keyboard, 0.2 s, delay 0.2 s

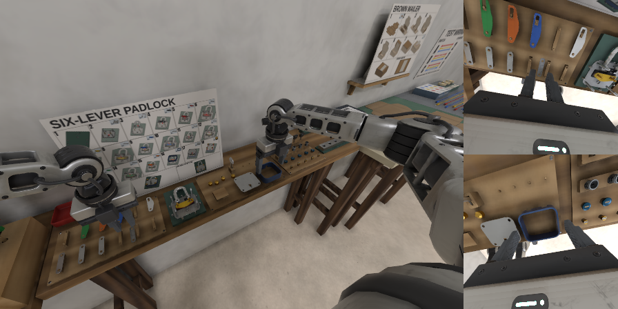R 139 433 460, 0 100 0, 88 0 47, 91. L -277 426 233, 0 100 1, 88 -1 48, 21. Base. Camera 487, 0 64 77, 100 0 0

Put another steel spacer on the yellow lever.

L> a16 f5 s11
